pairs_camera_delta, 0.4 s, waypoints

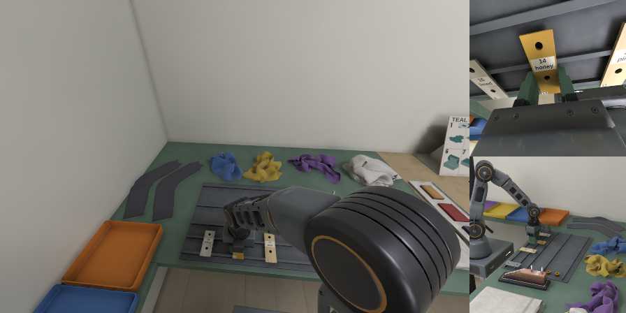R 14 305 597, 0 80 60, 100 5 -7, 35. Base. Camera 628, 0 -80 -60

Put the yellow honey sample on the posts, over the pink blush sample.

position x=+10 y=-32 z=-24 rotation rx=+0.0 ry=-0.4 rz=-0.2 grip=-7 | base forward=+0 left=+0 turn_left=+0.0
